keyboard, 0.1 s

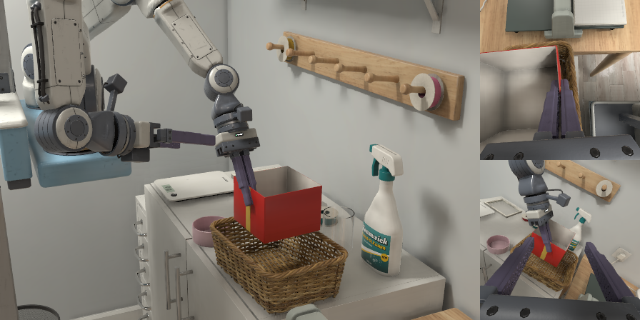R -87 314 1012, 69 29 66, 72 -26 -64, 80. L 21 465 1114, 24 85 -47, -89 0 -46, 2. Camera 663, 0 33 95, 100 0 0

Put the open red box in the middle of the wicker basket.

L> x2
